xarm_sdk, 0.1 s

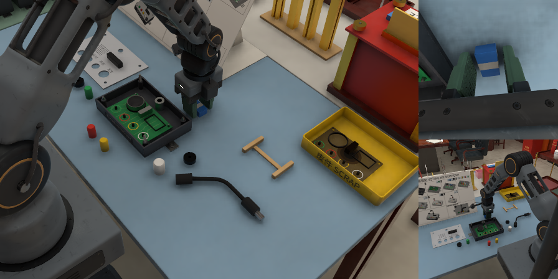R 518 109 19, 0 0 -100, 100 0 0, 37. Base. Camera 10 -482 787, 45 48 -75, 76 -65 4
arm.set_servo_cartesian([518.0, 108.6, 18.5, 179.8, 0.0, 90.0])
arm.set_gripper_position(339)
base.move(0.0, 0.0, 0.0)

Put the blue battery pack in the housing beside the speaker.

arm.set_servo_cartesian([517.7, 109.1, 17.7, 179.7, 0.0, 90.0])
arm.set_gripper_position(4)
base.move(0.2, 0.0, 0.0)
